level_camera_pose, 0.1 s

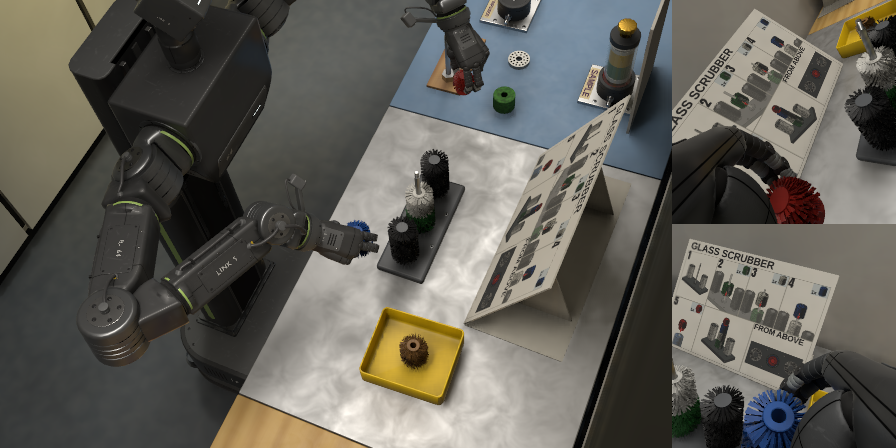R -141 1348 809, 21 87 46, 91 0 -42, 43, tips 12 10 104, 20 65 105, 5 65 105, -9 35 47, -18 35 43. L 73 1353 1152, 0 100 0, -48 0 88, 34, tips 12 -14 104, 20 -61 105, 5 -61 105, -9 -36 47, -18 -35 42. Base. Camera 1555, -11 84 53, 99 13 0
R465837452521587546591500458043t500500500i500500500m500500500r500500500l500500500 L518838538500600500452500588034t500500500i500500500m500500500r500500500l500500500 B500500500

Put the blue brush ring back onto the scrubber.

R469827458521587546591500458028t502526495i499487497m500488497 L518838538500600500452500588019t503472492i498513497m500513496
